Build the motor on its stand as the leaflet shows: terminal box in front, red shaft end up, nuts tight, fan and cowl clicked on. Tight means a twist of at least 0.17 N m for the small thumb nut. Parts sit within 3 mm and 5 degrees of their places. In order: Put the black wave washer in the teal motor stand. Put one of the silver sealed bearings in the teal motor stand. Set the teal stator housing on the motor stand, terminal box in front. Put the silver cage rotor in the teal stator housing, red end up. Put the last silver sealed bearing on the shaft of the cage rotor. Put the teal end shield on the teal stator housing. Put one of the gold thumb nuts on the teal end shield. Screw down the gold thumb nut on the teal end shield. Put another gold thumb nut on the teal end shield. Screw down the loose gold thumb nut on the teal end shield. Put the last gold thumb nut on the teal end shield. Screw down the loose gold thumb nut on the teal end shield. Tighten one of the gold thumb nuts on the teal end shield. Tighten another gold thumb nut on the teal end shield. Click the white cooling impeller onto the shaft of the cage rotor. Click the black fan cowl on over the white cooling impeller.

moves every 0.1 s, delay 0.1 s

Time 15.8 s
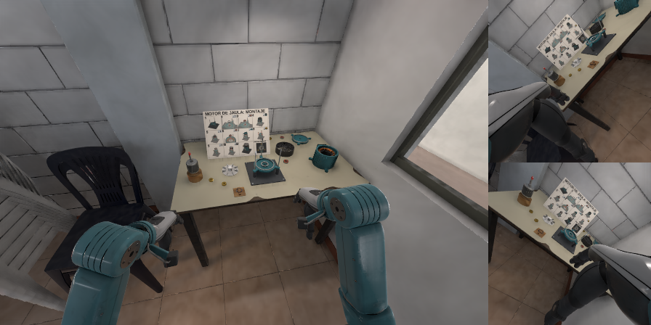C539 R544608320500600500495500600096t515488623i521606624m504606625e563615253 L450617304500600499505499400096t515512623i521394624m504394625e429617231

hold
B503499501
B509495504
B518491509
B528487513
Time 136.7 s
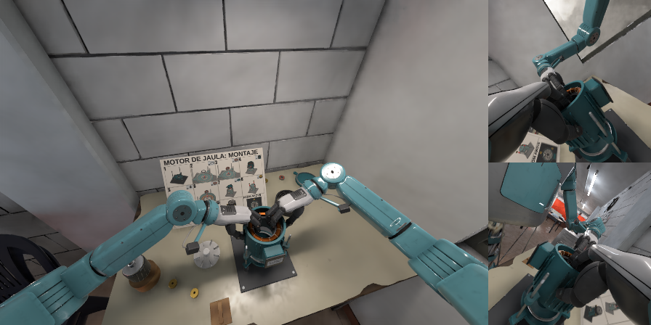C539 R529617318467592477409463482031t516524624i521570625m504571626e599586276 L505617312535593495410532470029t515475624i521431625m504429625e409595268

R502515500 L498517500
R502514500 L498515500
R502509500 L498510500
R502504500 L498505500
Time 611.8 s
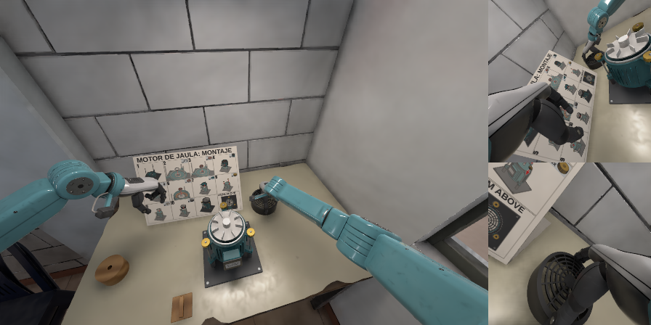C539 R523657373501600500496500600096t516479618i521612620m504612621e566589291 L427611330499600499444499417019t515477624i515429626m506456574e375573252

R499481500
R500470500e515491504
R500459500e518487506 L500500500
R500452500e517485507
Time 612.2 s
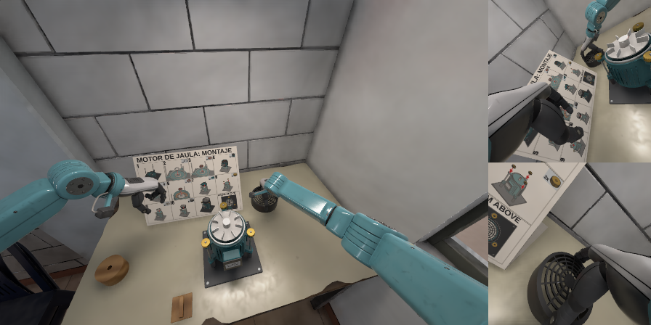C539 R523650373501600500497500600096t516479618i521612620m504612622e569588292 L428611330499600499444499417019t515477624i515429626m506456574e375573252

R499448498
R497447496500499500500
R492449489500496500500
R486453482499492500500
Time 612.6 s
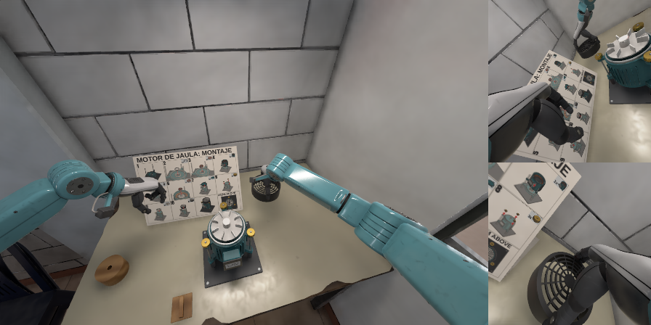C539 R522629372500600501496499600096t516479618i521612620m504612622e576582295 L427611330499600499444499417019t515477624i515429626m506456574e375573252

R481459474499489500500
R477464469499487500500t498526506e507490503
R475467466500486500500e504490504
R473470464500486500500
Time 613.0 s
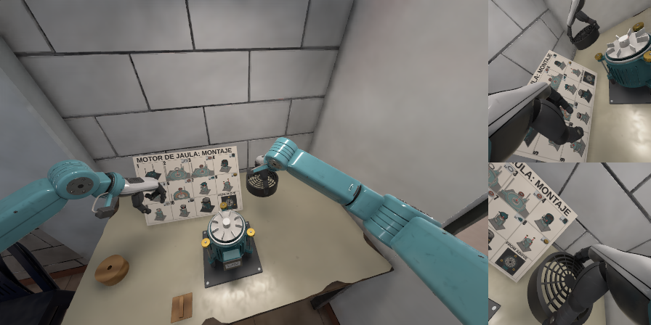C539 R515612362500600501482500598096t516479618i521612620m504612622e579578296 L427611330499600499444499417019t515477624i515429626m506456574e375573252

R472476461499485500500
R470482458499484500500
R469489457499483500500
R469495456499483500500
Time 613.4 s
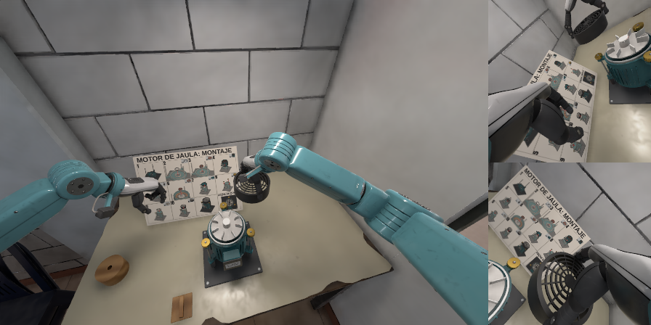C539 R504601345501600501461499592096t515479618i521612620m504612622e579576297 L428611330499600499444499417019t515477624i515429626m506456574e375573252

R469498456499483500500
R469499457499483500500
R474504464500485500500e489503500
R480511473500488500500e493505498
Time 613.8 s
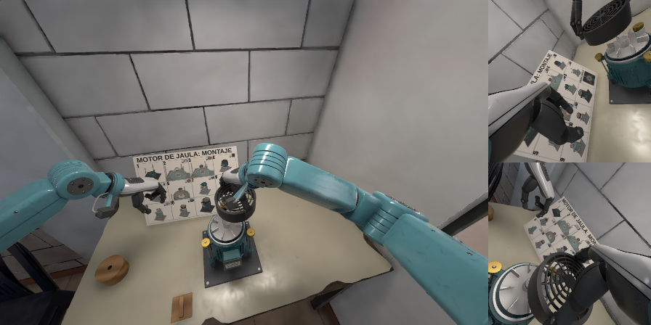C539 R491600327501600501440500580096t515479618i521612620m504612622e574578298 L427611330499600499444499417019t515477624i515429626m506456574e375573252

R488516484e497508496
R494518492499498501500
R498515497
R500510500
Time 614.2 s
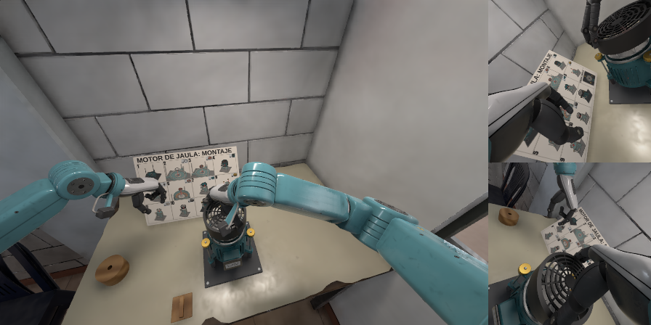C539 R485606319500600501431500573096t515479618i521612620m504612622e572581296 L427611330499600499444499417019t515477624i515429626m506456574e375573252

R500505500
hold
hold
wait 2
R502501501499500499500t500526506m501488502
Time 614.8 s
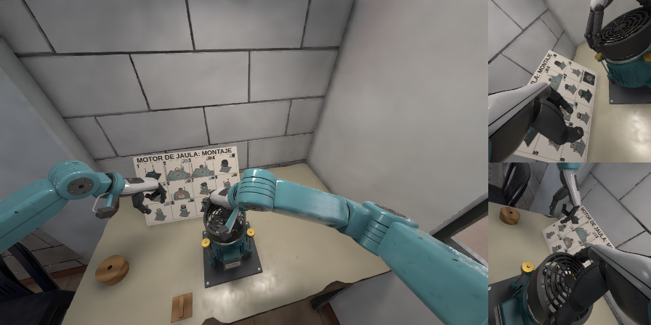C539 R485609319500600500431500573096t515479618i521612620m504612622e572582295 L427611330499600499444499417019t515477624i515429626m506456574e375573252

R503503500
R502505500499500499500
R500505499
R500504500
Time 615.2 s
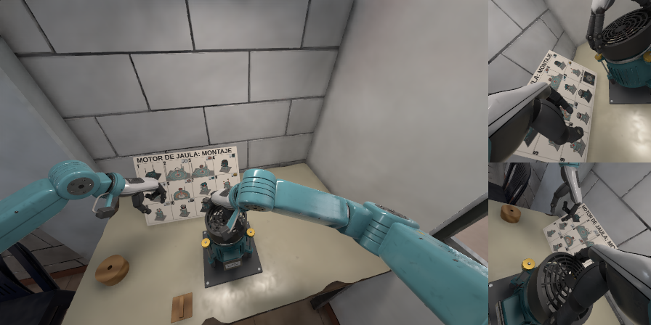C539 R486610319501600499431502573096t515479618i521612620m505612622e572583295 L427611330499600499444499417019t515477624i515429626m506456574e375573252

R500503500
hold
hold
R500500500
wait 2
R500500500
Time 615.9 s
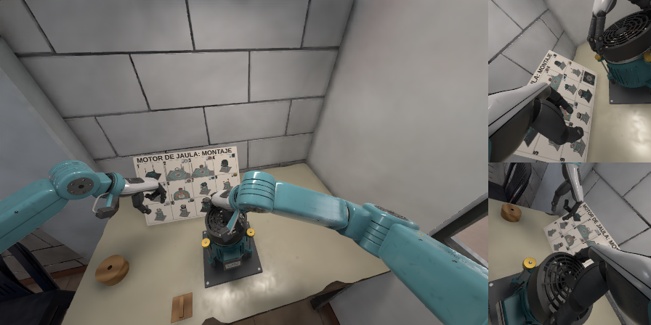C539 R486612319501600499431502573096t515479618i521612620m505612622e572583295 L428611330499600499444499417019t515477624i515429626m506456574e375573252

R500501500
R499502500500500501500t501526506
R500503500
R500504500
R500504500
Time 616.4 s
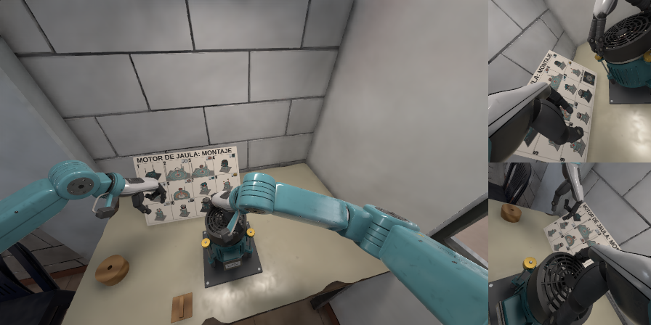C539 R486613319500600499431501573096t516479618i521612620m505612622e573584294 L427611330499600499444499417019t515477624i515429626m506456574e375573252

R500504500
R500504500
R500504500
R500503500
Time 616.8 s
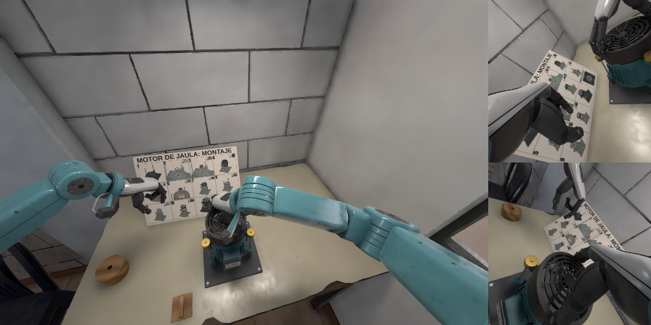C539 R485615319500600499431501573096t516479618i521612620m505612622e573585293 L428611330499600499444499417019t515477624i515429626m506456574e375573252

R500503500
R500505500
R500505500
hold
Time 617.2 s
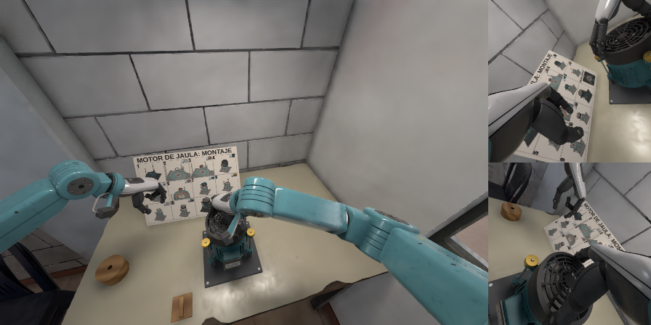C539 R485615319500600499431500573096t516479618i521612620m505612622e573585293 L427611331499600499444499417019t515477624i515429626m506456574e375573252

R500500500
hold
hold
R500500500500500500500
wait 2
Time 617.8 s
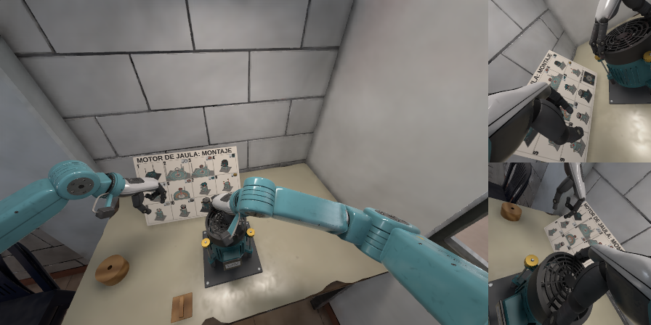C539 R485615319500600500431500573096t516479618i521612620m505612622e573585293 L427611330499600499444499417019t515477624i515429626m506456574e375573252

R500499500
R500498500
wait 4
Rt499525506i499479506m500487503
hold
hold
R500500500t500515505i499490504m500494501
R500501500t500501500i500499500m500500499
Rt500499499i500501499m500501499
Rt499499499i500501499m500501499
Rt500498499i500501499m500502499
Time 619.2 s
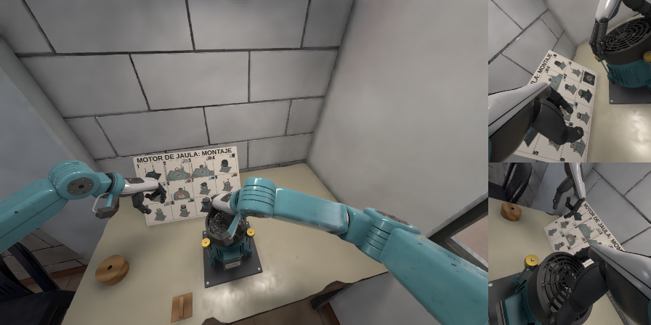C539 R485615319500600500431500573096t516477617i522615619m504614621e573585293 L427611331499600499444499417019t515477624i515429626m506456574e375573252

R500499500t499498499i500502499m500503498
R500494500t500492495i500508494m500510493
R500487500t498490492i500510492m500510492
R500475500t499494495i500507494m500508494
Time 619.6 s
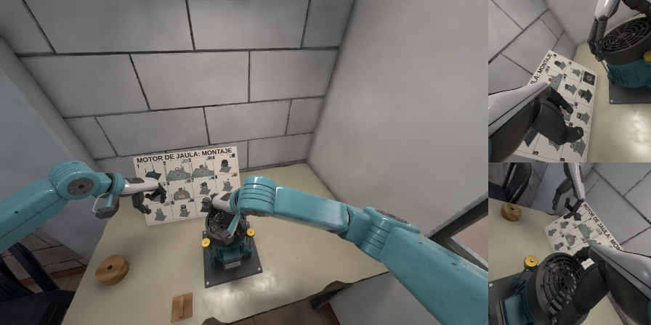C539 R485613319500600499431500573096t516471614i522620615m504620617e573585293 L427611330499600499444499417019t515477624i515429626m506456574e375573252

R502465500
R511466500500501499500
R523472502
R537486504500503500500
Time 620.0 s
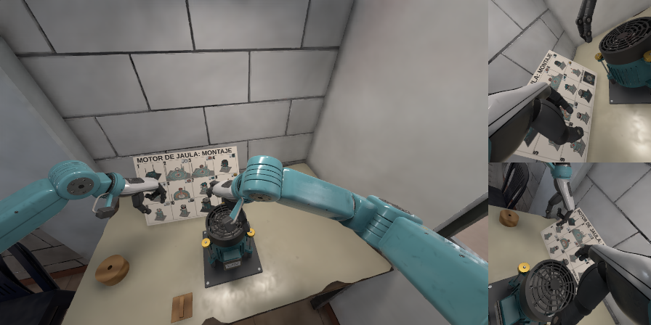C539 R489600319501600500432501573096t515468610i522625611m504626612e573580297 L428611330499600499444499417019t515477624i515429626m506456574e375573252

R547498504500504500500
R551505503500504500500
R551505504500503500500
R550505504500503500500
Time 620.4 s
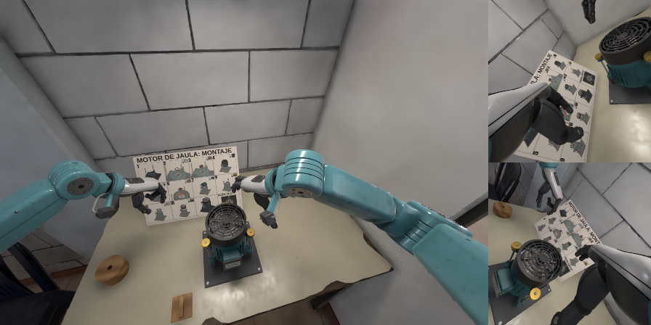C539 R508599320500600500436500576096t515468611i522625611m504626612e589578292 L427611330499600499444499417019t515477624i515429626m506456574e375573252

R550505504500504499500e545490474
R548505503500504499500
R544505503500503500500
R536504503500503500500
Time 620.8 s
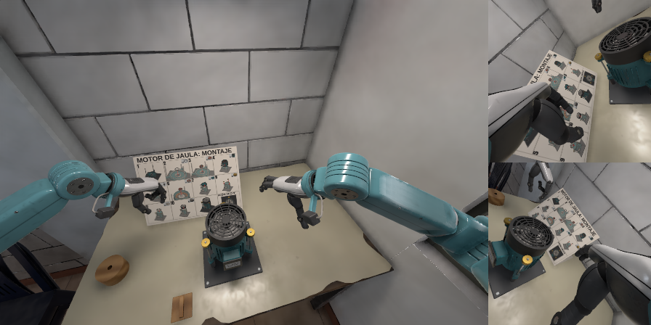C539 R529601322500600500440500580096t515468611i522625611m504626612e608575281 L427611330499600499444499417019t515477624i515429626m506456574e375573252

R528503503
R519502502
R512501501500501500500
R506501501
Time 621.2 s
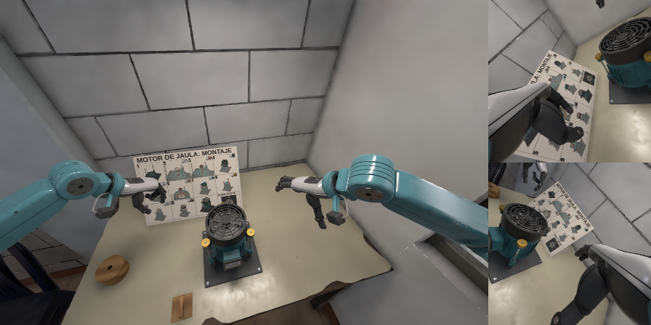C539 R540602323500600501441500581096t515468611i522625611m504626612e618571272 L427611330499600499444499417019t515477624i515429626m506456574e375573252

hold
R500500500
hold
hold
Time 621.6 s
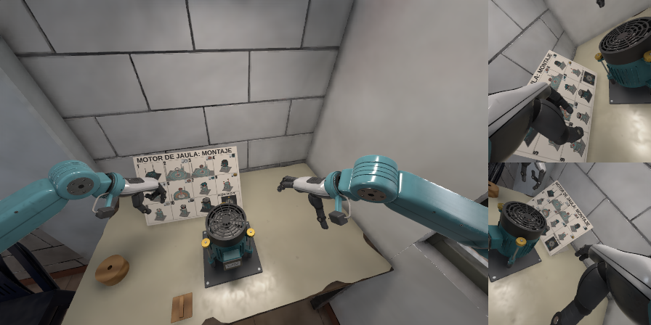C539 R541603323500600501442500581096t515468611i522625611m504626612e619571271 L427611330499600499444499417019t515477624i515429626m506456574e375573252

hold
hold
hold
hold
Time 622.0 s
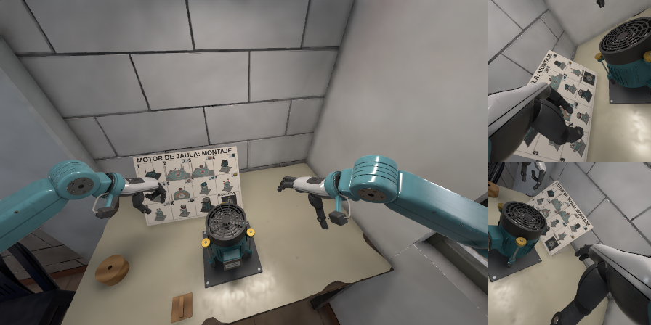C539 R541602323500600501442500581096t515468611i522625611m504626612e619571271 L427611330499600499444499417019t515477624i515429626m506456574e375573252

done
